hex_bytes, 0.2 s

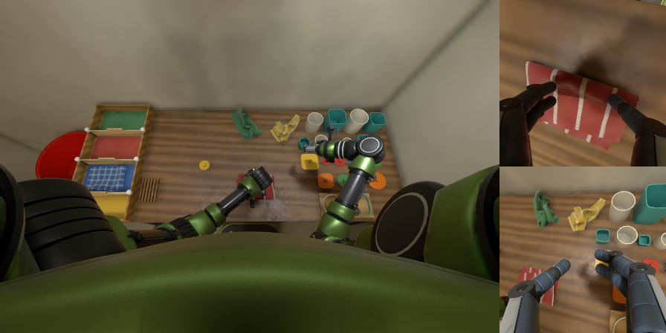R 259 734 373, -20 83 53, 97 10 20, 34, tips 0 -26 145, 12 25 147, -12 25 147. L 16 951 226, 20 98 3, -97 20 -14, 73, tips 0 45 145, 12 -45 146, -12 -46 146. Base. Head 0 69. Camera 986, 0 93 36, 100 0 0

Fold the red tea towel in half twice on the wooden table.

800800800800800800B998008008008008008008008008007B18308068307CC6A794E8007BA801800849800800857800800800800800800
